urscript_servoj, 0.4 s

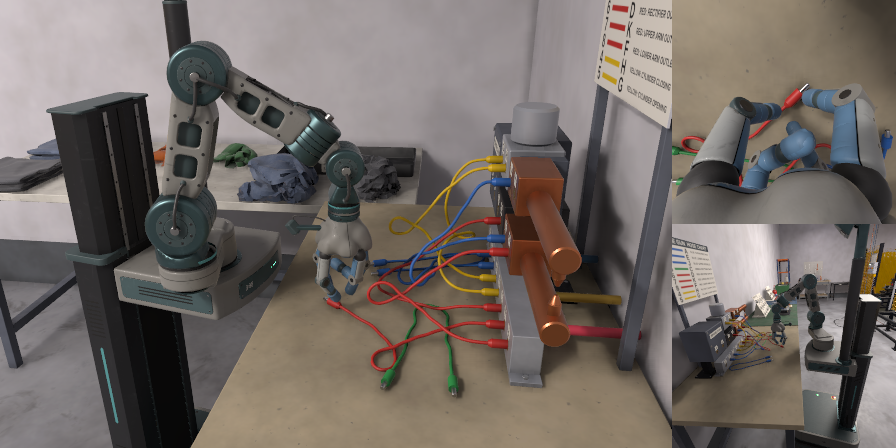R joints 65 -89 6 127 -2 49 -38, 393 -26 47, -3 2 -100, 45 89 0, 17, tips 0 -18 157, 45 0 157, 0 18 157, 23 0 98. Torso joints 555. Base. Camera 758 -962 601, -35 86 -38, 93 36 -2
servoj([1.1396, -1.5477, 0.0987, 2.2098, -0.0423, 0.8560, -0.6587])
rq_move(228)
set_thumb([0.000, -0.018, 0.157])
set_index([0.045, 0.000, 0.157])
set_middle([0.000, 0.018, 0.157])
set_ring([0.023, 0.000, 0.098])
set_torso([0.555])
set_base([0.000, 0.000, 0.0000])

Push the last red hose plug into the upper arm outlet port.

servoj([1.1397, -1.5512, 0.1141, 2.2263, -0.0406, 0.8241, -0.6706])
set_ring([0.023, 0.000, 0.099])
set_base([0.000, 0.000, 0.0001])
